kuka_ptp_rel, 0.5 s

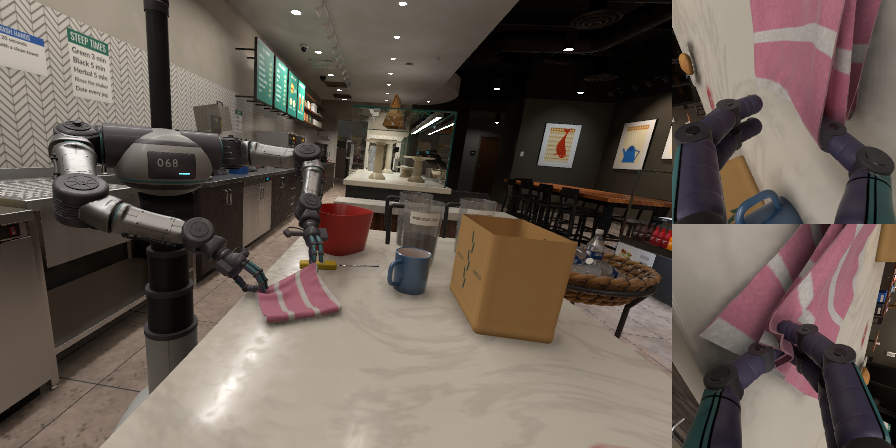R joints 66 6 86 70 25 29 -126, 447 99 889, 60 57 -56, 40 38 83, 0, tips 0 -4 97, 8 2 97, -8 1 98. L joints 95 56 54 95 18 13 -98, 466 221 931, 75 -32 -58, -53 22 -82, 25, tips 0 19 96, 8 -17 97, -8 -17 97. Torso joints 368. Camera 1007 -164 1176, -76 61 -22, 61 79 8

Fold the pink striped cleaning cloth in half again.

R: PTP_REL {A1 0.39, A2 0.13, A3 -0.17, A4 0.39, A5 0.23, A6 0.21, A7 0.19}
L: PTP_REL {A1 9.36, A2 -5.35, A3 -14.78, A4 0.02, A5 -28.94, A6 -0.42, A7 36.98}
L: GRIP(23.3)
L: SET_thumb({thumb_x 0.0, thumb_y -1.1, thumb_z -0.3})
SET_torso({t1 -1.9})
